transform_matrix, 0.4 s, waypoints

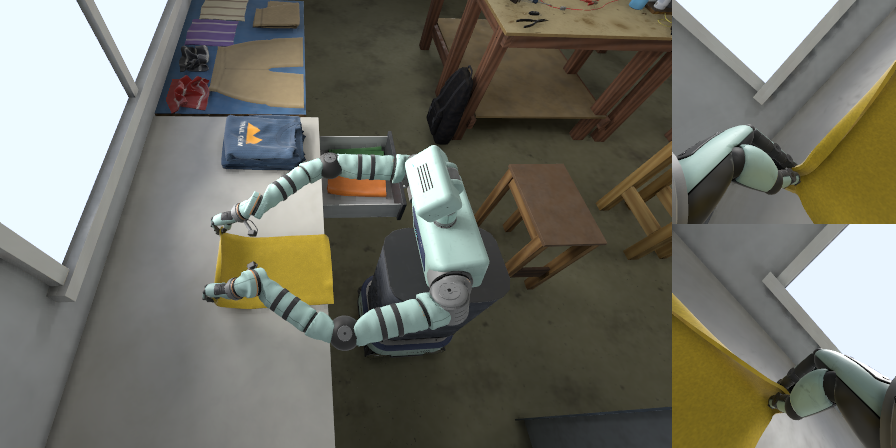R 817 -108 889, 33 0 -94, 94 1 33, 0, tips 13 32 104, 17 40 105, 3 39 106. L 810 131 887, 32 0 -95, -95 -1 -32, 0, tips 13 -32 105, 19 -42 106, 3 -39 105. Base. Camera 514 521 1932, -9 -53 -85, -100 7 6
right matrix: -0.009 0.944 0.328 0.817 1.000 0.008 0.004 -0.108 0.001 0.328 -0.945 0.889; gripper: 0.000; thumb: 0.013 0.032 0.104; index: 0.017 0.040 0.105; middle: 0.003 0.039 0.106
left matrix: 0.006 -0.946 0.324 0.810 -1.000 -0.008 -0.005 0.131 0.007 -0.324 -0.946 0.887; gripper: 0.000; thumb: 0.013 -0.032 0.105; index: 0.019 -0.042 0.106; middle: 0.003 -0.039 0.105
base: 0.000 0.000 0.000

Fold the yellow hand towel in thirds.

right matrix: -0.008 0.942 0.336 0.833 1.000 0.007 0.002 -0.108 -0.001 0.336 -0.942 0.884; thumb: 0.017 0.067 0.084; index: 0.015 0.017 0.091; middle: 0.005 0.026 0.097
left matrix: 0.007 -0.942 0.335 0.826 -1.000 -0.006 0.002 0.132 0.000 -0.335 -0.942 0.882; thumb: 0.018 -0.068 0.084; index: 0.015 -0.016 0.091; middle: 0.005 -0.028 0.098
